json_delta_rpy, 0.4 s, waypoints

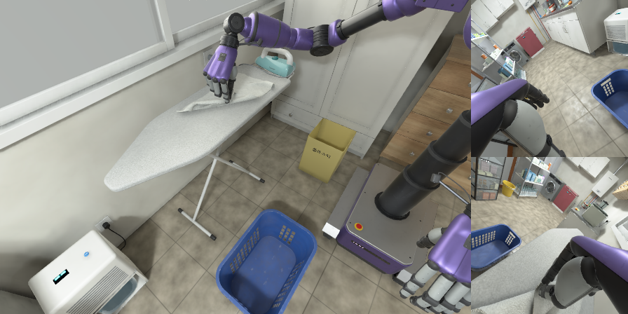R 457 -987 924, 0 0 -100, 98 21 0, 0, tips 27 57 218, 31 83 218, 11 79 109, -17 75 98, -39 74 89. L 662 -5 791, 0 0 -100, -100 0 0, 168, tips 26 18 216, 37 -182 218, 7 -183 219, -22 -184 213, -49 -181 180. Camera 1195 -330 1591, -51 -42 -75, -62 78 -1

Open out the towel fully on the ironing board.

{"right": {"position": {"x": -0.2, "y": -0.3, "z": -0.8}, "grip": 0.08, "thumb": {"thumb_x": -1.0, "thumb_y": -6.3, "thumb_z": -0.3}, "index": {"index_x": -4.9, "index_y": 30.2, "index_z": 3.0}, "middle": {"middle_x": 0.0, "middle_y": -1.4, "middle_z": 14.2}, "ring": {"ring_x": 0.2, "ring_y": -3.3, "ring_z": 11.3}, "little": {"little_x": 2.0, "little_y": -4.6, "little_z": 14.1}}, "left": {"position": {"x": -0.2, "y": -0.2, "z": 0.1}, "index": {"index_x": 0.0, "index_y": 0.1, "index_z": 0.0}, "middle": {"middle_x": 0.0, "middle_y": 0.1, "middle_z": 0.0}}}
